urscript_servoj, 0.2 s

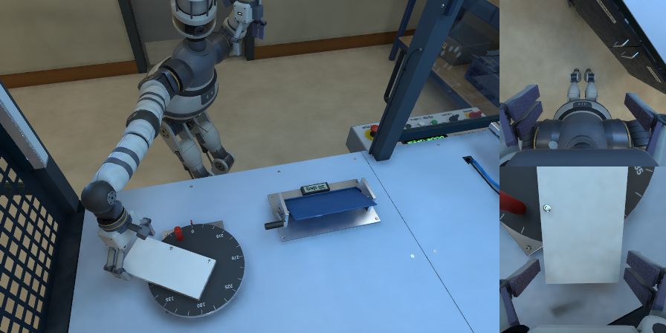R joints 136 42 -78 27 64 -91 99, 374 -677 56, 16 0 -99, 22 -97 3, 120. L joints 170 6 85 69 -33 -111 71, 281 -3 308, 0 0 -100, 0 -100 0, 120. Torso joints 391. Camera 834 -853 850, -36 56 -75, 84 54 0
servoj([2.3660, 0.7399, -1.3663, 0.4679, 1.1251, -1.5844, 1.7237]) # right
rq_move(0) # right
servoj([2.9656, 0.1068, 1.4809, 1.2027, -0.5789, -1.9290, 1.2415]) # left
rq_move(0) # left
set_torso([0.391])

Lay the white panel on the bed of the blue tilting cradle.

servoj([2.3658, 0.7412, -1.3655, 0.4669, 1.1253, -1.5842, 1.7233]) # right
rq_move(85) # right
